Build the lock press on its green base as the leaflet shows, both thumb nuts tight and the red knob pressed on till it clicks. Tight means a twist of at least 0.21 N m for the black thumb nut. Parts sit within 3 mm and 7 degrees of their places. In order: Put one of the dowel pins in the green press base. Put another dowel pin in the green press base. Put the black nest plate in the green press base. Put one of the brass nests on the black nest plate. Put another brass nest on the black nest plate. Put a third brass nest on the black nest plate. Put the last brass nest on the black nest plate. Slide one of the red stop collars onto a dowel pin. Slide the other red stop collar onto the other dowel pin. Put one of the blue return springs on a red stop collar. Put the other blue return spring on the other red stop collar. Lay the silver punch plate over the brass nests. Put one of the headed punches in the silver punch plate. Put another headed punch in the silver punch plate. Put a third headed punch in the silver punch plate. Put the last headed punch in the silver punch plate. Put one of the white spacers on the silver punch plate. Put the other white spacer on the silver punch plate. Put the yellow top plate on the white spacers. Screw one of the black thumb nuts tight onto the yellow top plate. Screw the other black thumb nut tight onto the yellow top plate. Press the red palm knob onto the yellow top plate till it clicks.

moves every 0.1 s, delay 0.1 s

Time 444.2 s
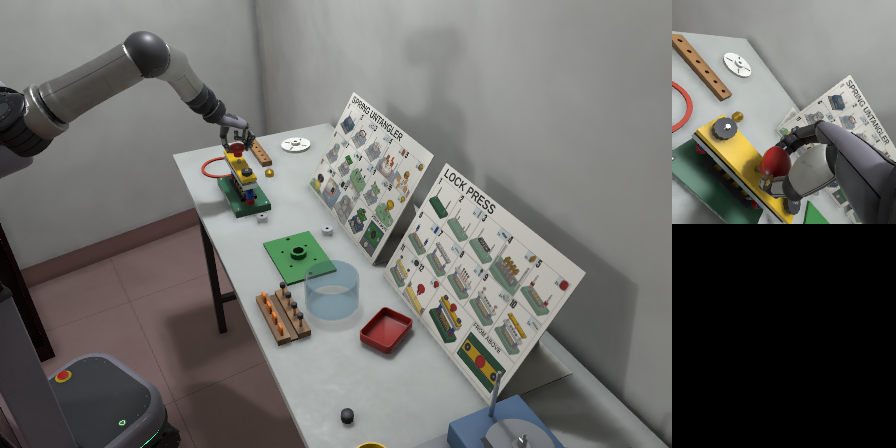C535 R431684607501600498591500541035t512513604i519561605m505562605r492536547e405596537

R499506499
R499506500
R499507500
R499507500
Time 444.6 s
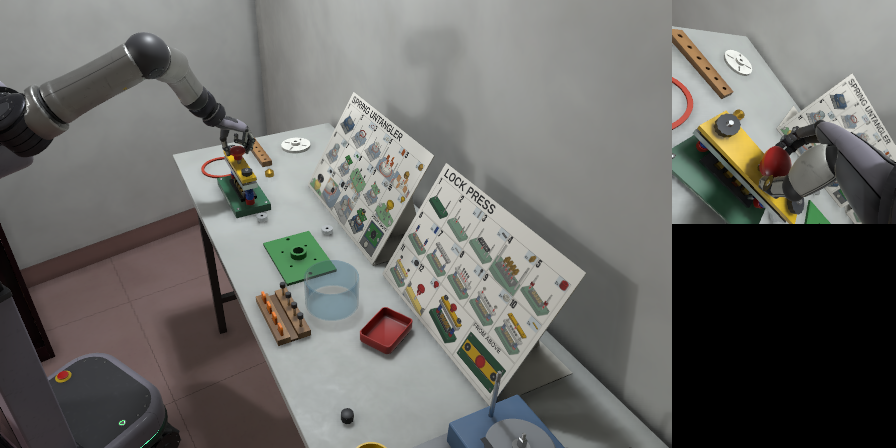C535 R431686607501600497591500541035t512513604i519561605m505562605r492536547e405597538

R499506500
R499506500
R498506500
R498505500
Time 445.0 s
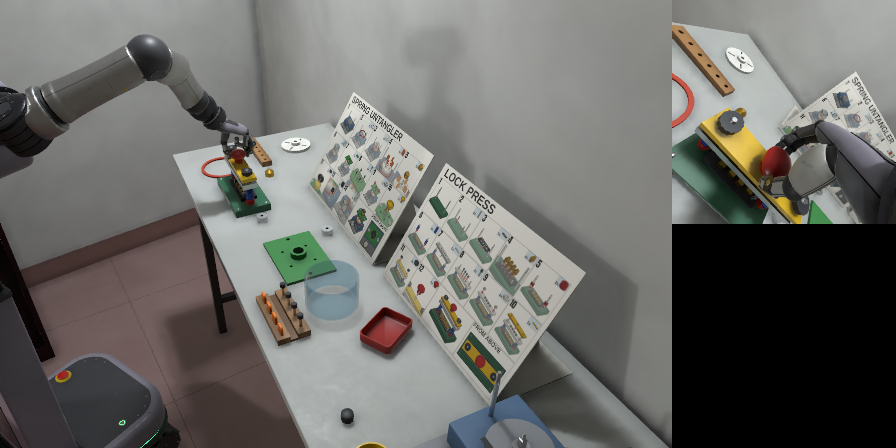C535 R431689607501600497591500541035t512513604i519561605m505562605r492536547e405598539

hold
hold
hold
R499502500t501527493i499488498m500486495
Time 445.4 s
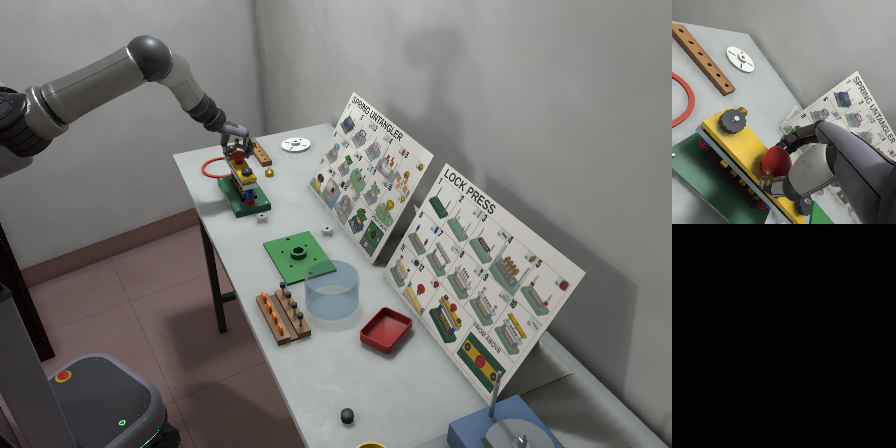C535 R431689607501600497591500541035t512513604i519561605m505562605r492536547e405599539

R499503500t501528492i499487497m500485494
R498503500
R498504500t502528492
R498505500
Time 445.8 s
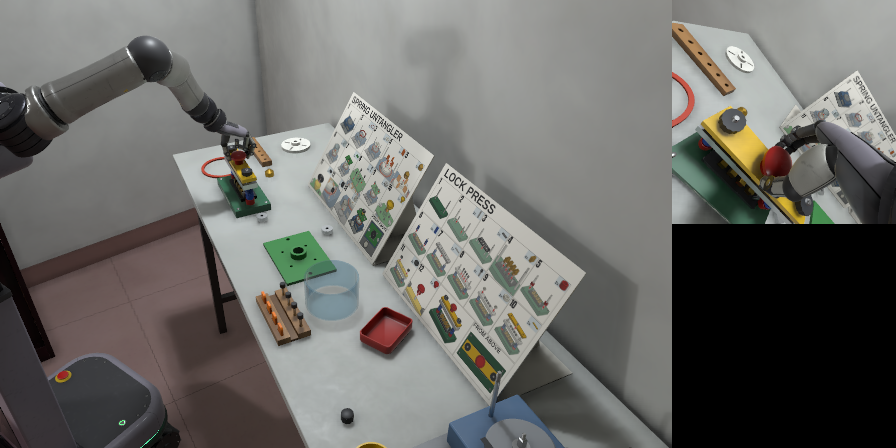C535 R431690607501600497591500541034t512514604i520561605m505562605r492536547e405599539

R498506500
R498507500
hold
R500500501500500500500
R499500500
hold
R499500500
